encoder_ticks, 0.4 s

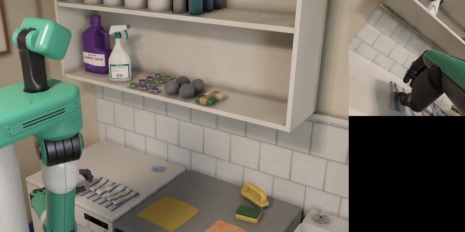R joints -65 15 69 -89 -68 96, 551 463 35, 76 -4 -64, 64 -4 77, 29, tips 22 34 153, 30 85 155, 6 82 154. Camera -658 -972 1124, 74 55 -38, 59 -81 -1
1306,2213,2831,1032,1269,3140,29,22,34,153,30,85,155,6,82,154

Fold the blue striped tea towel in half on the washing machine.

1275,2182,2960,1079,1234,3033,25,22,38,153,29,81,154,6,80,154
